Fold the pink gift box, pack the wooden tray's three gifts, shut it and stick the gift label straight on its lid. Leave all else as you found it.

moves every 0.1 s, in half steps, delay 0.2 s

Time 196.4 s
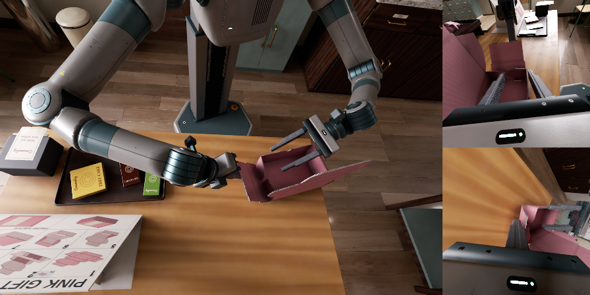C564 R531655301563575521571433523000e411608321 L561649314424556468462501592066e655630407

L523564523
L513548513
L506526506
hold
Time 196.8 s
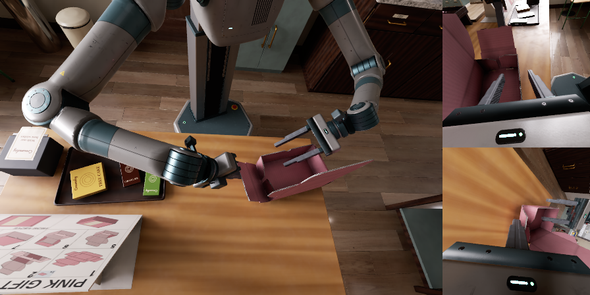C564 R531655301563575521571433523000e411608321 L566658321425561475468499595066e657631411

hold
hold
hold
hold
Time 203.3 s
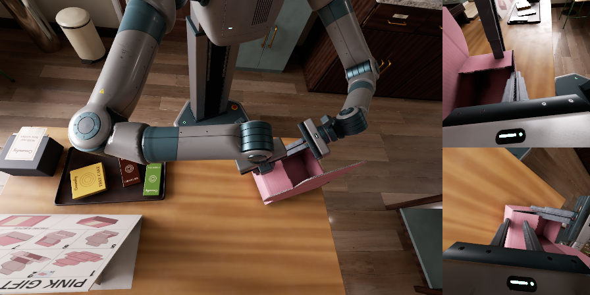C564 R550654306535593511588463530038e442604305 L561661319425561475467499595003e653633408

R501534501492500525500
R500542503490500530500
R500554503490500533500
R499562501489500534500
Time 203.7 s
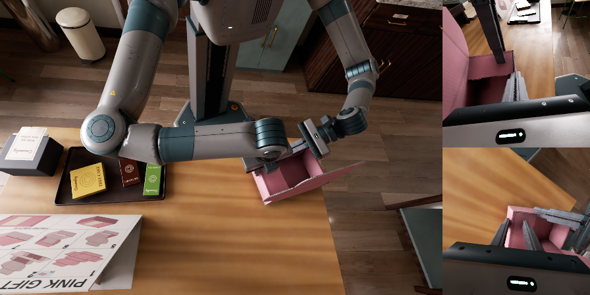C564 R550656306523597507592475532038e450603303 L560661319425561475467499595003e653633408

R499566501
R499566501496500518500
R503502497500500500500 L503502497500500500500
hold
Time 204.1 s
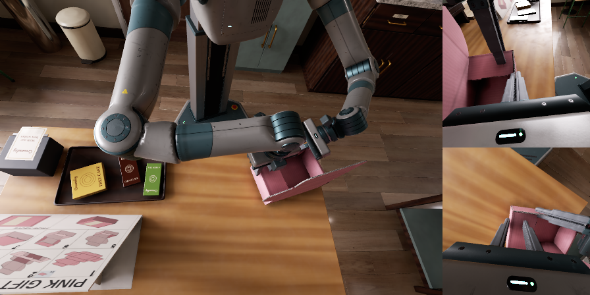C564 R550656306512599503594488533037e458600301 L561661319426562475467499595003e653633407

hold
hold
R500504503
L500498503500500500500
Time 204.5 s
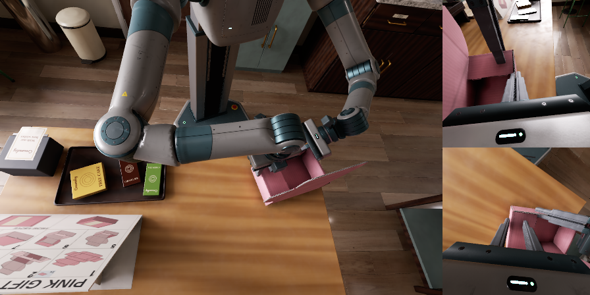C564 R550656305513599504593486533038e458600301 L561661318426562475467499594003e654633408

hold
hold
hold
R499502501 L500498503500500500514
R496498501 L500498503500500500507
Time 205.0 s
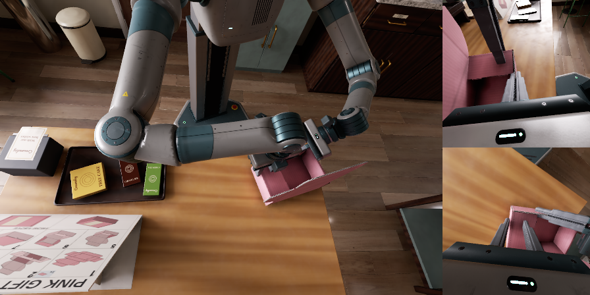C564 R550655305513599503594487533038e458600301 L561661318426562475467500594003e654633408

L504498501
L510500504501500501500
L517500508
L521498510
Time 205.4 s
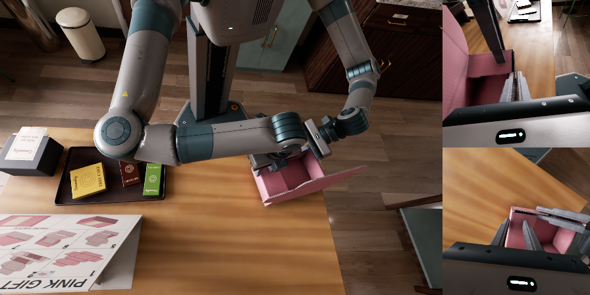C564 R550655305512599503594487533038e458600301 L562661318426562475467499594009e654633408

L521498510
L520498508
L513498507
hold
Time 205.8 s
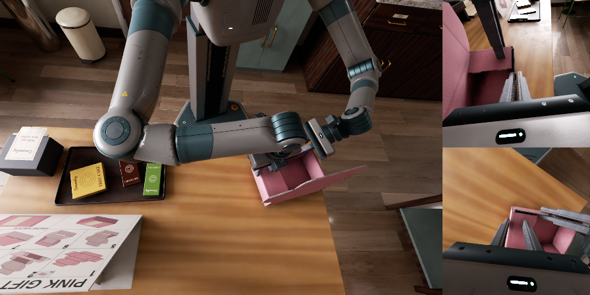C564 R550655305512599503594487533038e458600301 L565661320426562475467499594009e655632410

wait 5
L500500503
hold
hold
L500498503500500500497
hold
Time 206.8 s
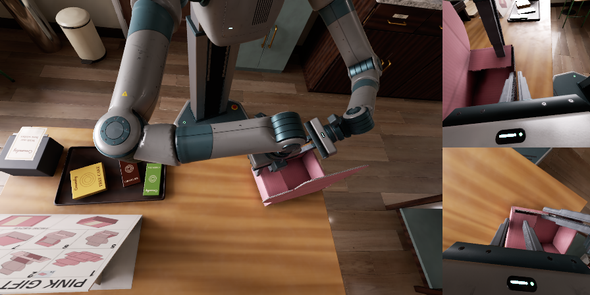C564 R550655305512599503594487533038e458600301 L566661320426562475467499594009e656632411

L500498503500500500497
hold
R500498500
hold
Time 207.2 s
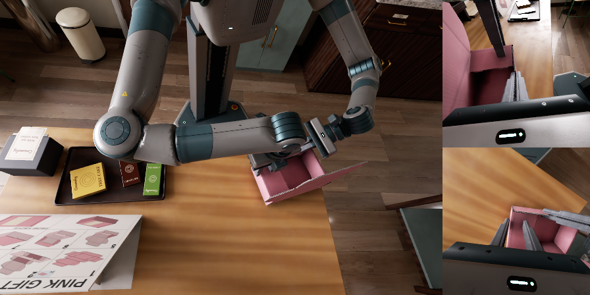C564 R550655305512599503594487533038e458600301 L566661320426562475467499594003e656632412

R500500500500500500500
R500506503501500499500
R499512504
R499514504 L500500503
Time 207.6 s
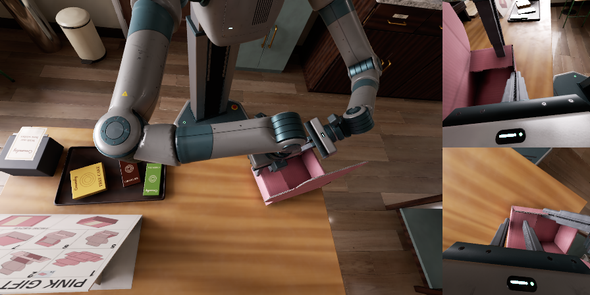C564 R550655305512599503594487533038e458599301 L566661320426562475467499594003e656632412

R499516504501500501500 L499502504
R499518504
R500520506501500504500
R499520504499500504500
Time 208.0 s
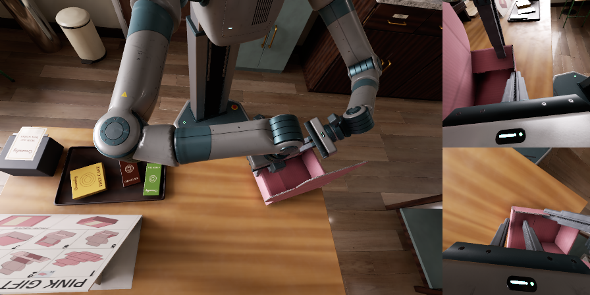C564 R550657305513599504594486533038e457600301 L567661320426562474467499594003e656632412

R499518504497500506500
R499516504497500506500
R497518503499500507500
R497518500499500507500
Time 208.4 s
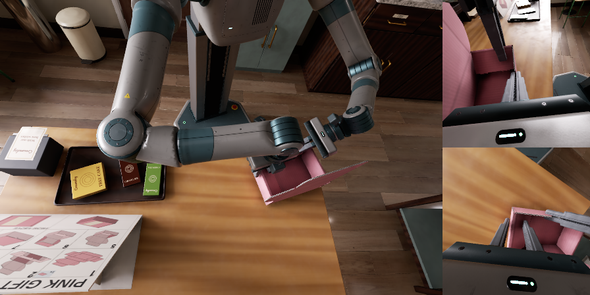C564 R550660306511599504594488533038e458602302 L566661320426562474467499594003e656632412

R497518500499500507500
R496516501499500507500
R496514501497500506500
hold
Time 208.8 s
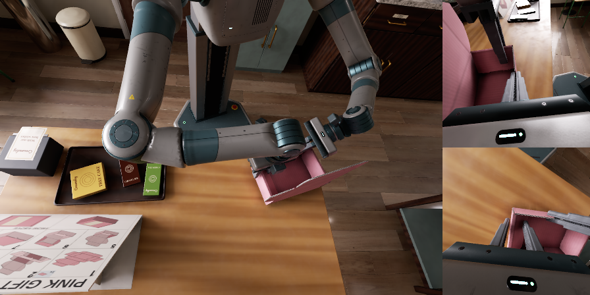C564 R550662306508600503594492533038e460602302 L566661320425561474467499594003e656632412

R499506501
hold
hold
hold
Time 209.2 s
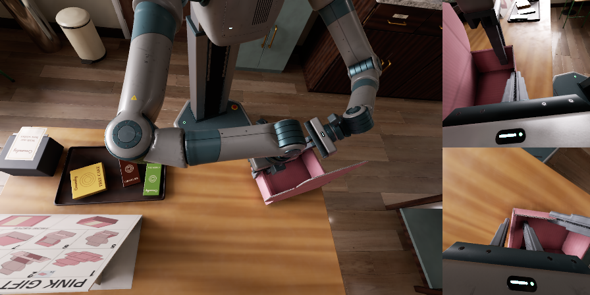C564 R550664305506600502594494533038e461603302 L566661320425561474467499594003e656632412

R494504500499500504492
R492506500499500507500
R490506499497500508494
R489506497
R490504499497500506500
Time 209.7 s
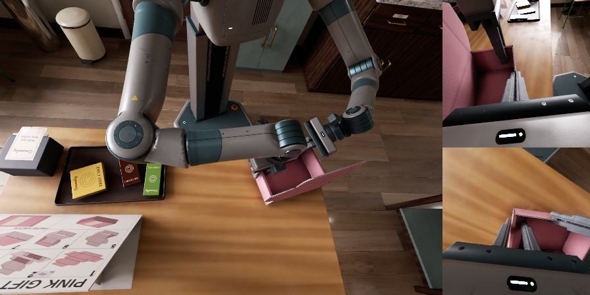C564 R550664305504600502594495533030e462603302 L566661320425561474467499594003e656632412

hold
hold
hold
R490504499500500503497
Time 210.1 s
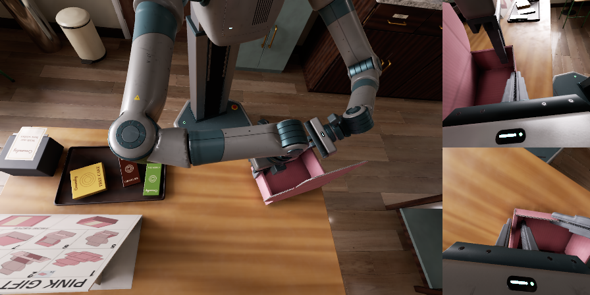C564 R549665305502600501594498533025e463602301 L566661321425561474467499594003e656632412

R486506497
R486506497499500504497
R487506496
hold
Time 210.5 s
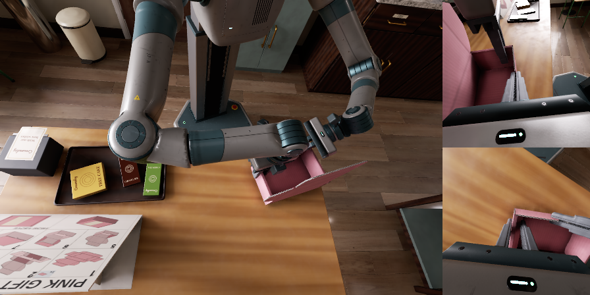C564 R549665305502600501594498533023e463602301 L566661321425561475467499594003e656632412

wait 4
R487504496499500504497
R489500494499500504497
R489498494499500504497
R489494494499500504497
R490494496499500504497 L506504503
R490494496497500503497
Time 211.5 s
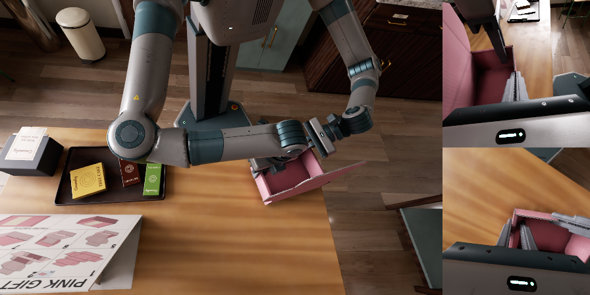C564 R548665305502600501594498533023e463602301 L566661320425561475467499594003e656632411

R492496497497500503497 L507504504
R492496497497500503497
R493496496499500504497
R493496496499500504497
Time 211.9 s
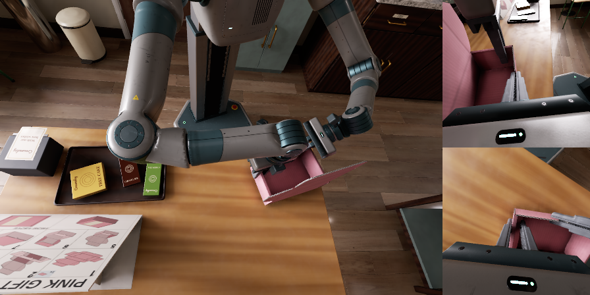C564 R548664305502600501594498533023e463602301 L565661320425561475467499595003e656633411

R493496496499500504497
R492496497497500503497
R492498497497500503497
R492498497497500503497
R493498496499500504497
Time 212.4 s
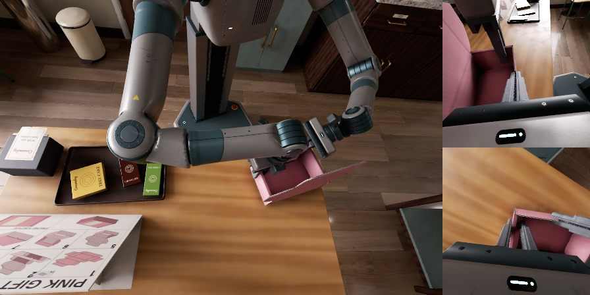C564 R548664305501600501594498533022e463602301 L565661320425561474467499595003e656633412

R493496496499500504497
hold
hold
R493496496497500503493
hold
